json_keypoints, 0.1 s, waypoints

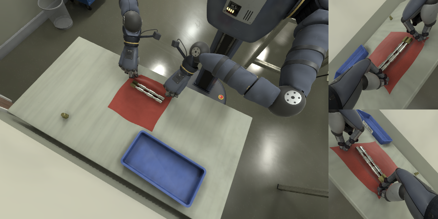R 462 -271 898, 3 1 -100, 93 37 3, 0, tips 16 39 126, 24 46 124, 7 50 127, -10 43 56, -22 42 51. L 447 -85 898, 3 -1 -100, -97 25 -3, 0, tips 15 -42 126, 24 -48 125, 6 -47 126, -10 -43 56, -22 -42 51. Camera 756 48 1536, -33 -16 -93, -54 84 5
{"right": {"points": [458.3, -272.6, 1017.5, 452.7, -274.8, 897.3, 471.3, -267.4, 897.9], "thumb": [15.5, 38.9, 125.5], "index": [23.8, 46.2, 124.3], "middle": [7.3, 49.5, 126.7], "ring": [-9.9, 42.9, 55.6], "little": [-22.0, 41.6, 50.7]}, "left": {"points": [443.7, -83.7, 1018.1, 437.4, -82.1, 897.8, 456.8, -87.0, 898.4], "thumb": [15.0, -42.3, 125.6], "index": [23.5, -47.8, 124.9], "middle": [5.9, -47.3, 125.7], "ring": [-10.0, -42.9, 55.9], "little": [-21.9, -41.7, 51.1]}}

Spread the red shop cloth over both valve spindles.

{"right": {"points": [457.4, -273.2, 1024.3, 451.6, -275.5, 904.1, 470.9, -267.9, 904.8], "thumb": [15.7, 53.5, 120.8], "index": [22.3, 42.2, 123.4], "middle": [5.6, 41.7, 122.9], "ring": [-10.7, 42.5, 55.8], "little": [-21.5, 41.2, 51.3]}, "left": {"points": [442.8, -84.3, 1025.9, 436.7, -82.7, 905.7, 456.0, -87.6, 906.3], "thumb": [16.5, -56.9, 120.9], "index": [22.1, -42.3, 123.0], "middle": [5.4, -42.1, 122.9], "ring": [-10.2, -43.3, 55.7], "little": [-21.2, -40.7, 51.7]}}
